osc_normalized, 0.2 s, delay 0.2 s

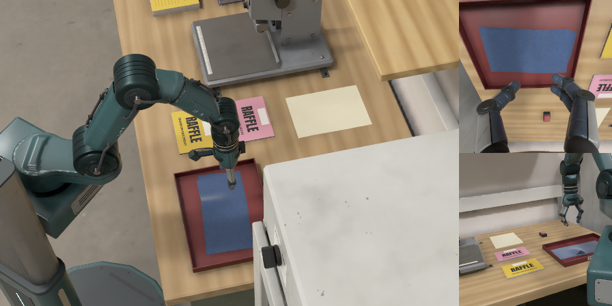R 318 -347 1015, 0 -1 -100, 70 71 0, 46, tips 0 -30 122, 10 30 123, -10 30 123. Camera -536 -986 2556, 48 35 -81, 55 -84 -4

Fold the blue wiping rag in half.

[-0.069, 0.109, -0.199, 0.007, 0.014, -0.046, -0.39, 0.000, 0.000, 0.000, 0.000, 0.000, 0.000, 0.000, 0.000, 0.000]
